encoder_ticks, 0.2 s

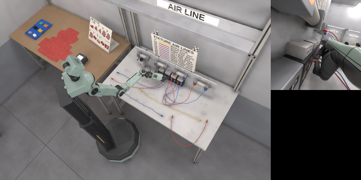R joints -21 25 60 -69 -60 109, 788 82 48, 60 -14 -79, 43 -77 47, 0, tips 18 43 127, 24 68 131, 8 54 76, -13 51 67. Torso joints 745. Base. Camera 254 -1001 1925, 9 51 -86, 90 -41 -15
1805,2335,2730,1260,1370,3284,0,18,43,127,24,68,131,8,54,76,-13,51,67,745,0,0,2048

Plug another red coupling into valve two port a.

1804,2344,2713,1257,1373,3288,0,25,66,114,30,45,115,8,54,76,-13,51,68,745,0,0,2048
